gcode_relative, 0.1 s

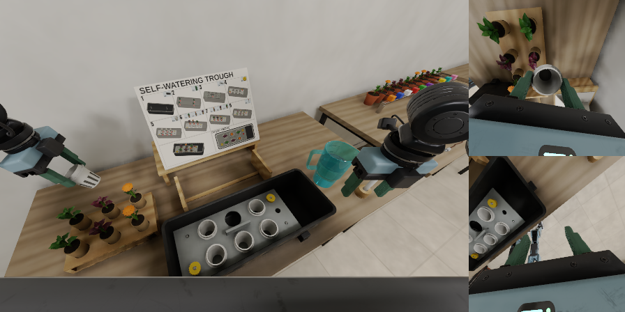R 350 -303 1073, 1 0 -100, 0 -100 0, 69. L 423 440 1049, 10 -17 -98, 98 16 8, 56. Base. Head 0 46. Camera 130 0 1415, 70 0 -72, 0 -100 0

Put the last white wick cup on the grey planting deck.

T2 G91 G1 X-0.1 Y-13.6 Z2.2 A1.7 B0.7 C-3.4 S46.3
